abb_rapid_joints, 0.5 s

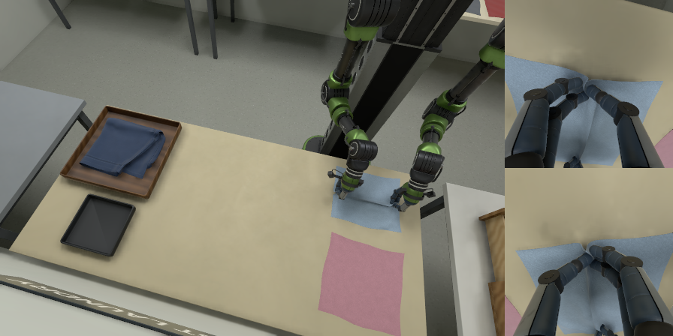R joints -19 -6 114 -13 -70 -160, 468 -112 17, -1 0 -100, -100 2 1, 0, tips 0 -4 145, 12 9 147, -12 7 147. L joints -20 -8 115 -17 -71 -155, 459 117 17, 1 0 -100, 100 9 1, 0, tips 0 5 146, 12 -17 145, -12 -6 147. Torso joints 607. Base. Camera 973 -395 1016, -46 -9 -88, -24 97 3
T_ROB_R: MoveAbsJ [-19.0,-6.0,113.8,-13.4,-70.4,-159.7], vmax, fine, tool0;
T_ROB_R: g_MoveTo 0.0;
T_ROB_R: Set_thumb [0.0,-3.7,144.6];
T_ROB_R: Set_index [11.5,9.0,146.7];
T_ROB_R: Set_middle [-11.5,6.9,146.6];
T_ROB_L: MoveAbsJ [-19.6,-7.6,115.2,-16.5,-70.6,-155.0], vmax, fine, tool0;
T_ROB_L: g_MoveTo 0.0;
T_ROB_L: Set_thumb [0.0,5.0,145.9];
T_ROB_L: Set_index [11.5,-17.2,144.7];
T_ROB_L: Set_middle [-11.5,-5.7,147.0];
Set_torso [607.2];
Set_base [0.0,0.0,0.0];

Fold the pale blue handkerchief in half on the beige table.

T_ROB_R: MoveAbsJ [-18.9,-5.9,114.3,-13.3,-70.9,-159.9], vmax, fine, tool0;
T_ROB_R: Set_thumb [0.0,21.6,128.2];
T_ROB_R: Set_index [11.5,-15.3,134.3];
T_ROB_R: Set_middle [-11.5,-14.8,134.4];
T_ROB_L: MoveAbsJ [-19.5,-7.5,115.7,-16.4,-71.4,-155.4], vmax, fine, tool0;
T_ROB_L: Set_thumb [0.0,-22.7,127.4];
T_ROB_L: Set_index [11.5,-1.2,138.8];
T_ROB_L: Set_middle [-11.5,18.1,134.2];
Set_base [-0.1,0.0,0.0];
